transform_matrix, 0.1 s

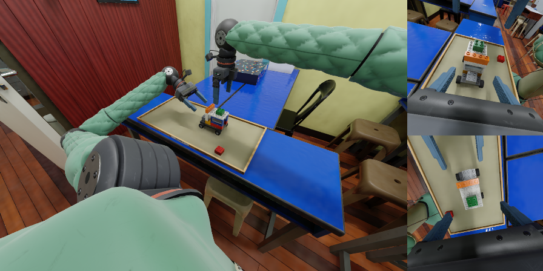R 489 479 946, 3 2 -100, 92 38 3, 110. L 438 584 866, 31 -81 -50, -93 -36 0, 86. Camera 105 77 1218, 42 60 -68, 82 -58 0
right matrix: -0.380 0.925 0.028 0.489 0.925 0.380 0.023 0.479 0.011 0.035 -0.999 0.946; gripper: 0.110
left matrix: 0.184 -0.933 0.310 0.438 -0.467 -0.361 -0.808 0.584 0.865 0.004 -0.502 0.866; gripper: 0.086

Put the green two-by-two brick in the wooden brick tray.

right matrix: -0.368 0.930 0.002 0.484 0.930 0.368 -0.001 0.478 -0.002 0.002 -1.000 0.946
left matrix: 0.184 -0.933 0.310 0.438 -0.467 -0.361 -0.807 0.584 0.865 0.004 -0.502 0.866
